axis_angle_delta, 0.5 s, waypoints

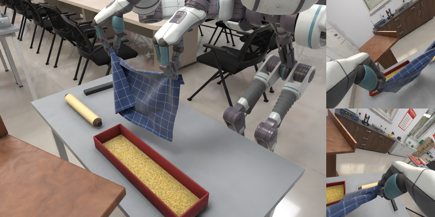R 898 -156 1068, 0 0 -100, 74 -67 0, 0, tips 20 51 153, 31 64 155, 5 62 155. L 872 108 1068, 0 0 -100, -100 -6 0, 0, tips 21 -49 154, 33 -62 155, 6 -60 154. Base. Camera 1303 580 1363, -54 -64 -55, -76 65 -2

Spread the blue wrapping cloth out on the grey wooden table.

right position: -0.7 0.3 0.3; rotation: 0.01 0.02 -1.00 17.3; thumb: 0.5 2.9 -1.3; index: -0.2 -2.0 -0.8; middle: 0.2 -1.1 -0.6
left position: -2.4 0.0 0.4; rotation: -0.14 0.13 0.98 1.9; thumb: 0.4 -3.2 -1.3; index: -0.5 2.0 -0.9; middle: 0.1 0.7 -0.4
base: 0.0 0.0 0.0
